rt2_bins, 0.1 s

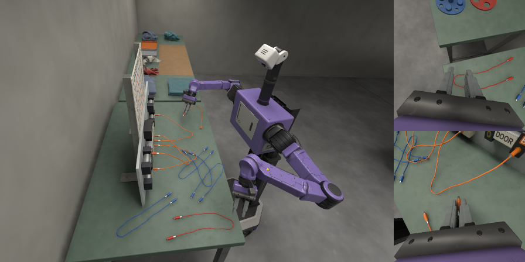R 371 -397 101, 45 46 -76, 72 -70 0, 10. L 395 448 164, 30 44 -85, 82 -57 0, 28. Base. Camera 771 780 954, -31 -71 -64, -94 33 8

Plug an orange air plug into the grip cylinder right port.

0 137 125 141 125 132 105 254 128 128 128 128 128 128 179 128 128 128
